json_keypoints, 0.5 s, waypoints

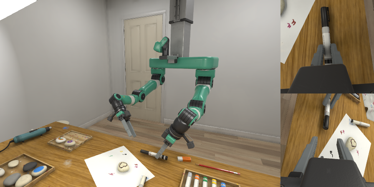R 565 32 80, 17 75 -64, 85 22 49, 42. L 550 196 25, 16 -47 -87, -96 -26 -4, 15. Base. Camera 1082 560 468, -73 -65 -22, -67 75 -1
{"right": {"points": [544.2, -57.5, 156.7, 538.5, 25.2, 64.6, 590.8, 39.1, 94.7]}, "left": {"points": [530.8, 252.9, 128.4, 533.2, 191.5, 23.9, 567.1, 200.6, 25.2]}, "base": [0.0, 0.0, 0.000]}

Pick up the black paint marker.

{"right": {"points": [534.9, -42.6, 149.7, 528.5, 39.8, 57.3, 583.3, 50.9, 84.2]}, "left": {"points": [511.0, 249.1, 150.8, 532.5, 191.9, 47.0, 551.7, 196.0, 50.7]}, "base": [-0.2, 0.3, 0.000]}
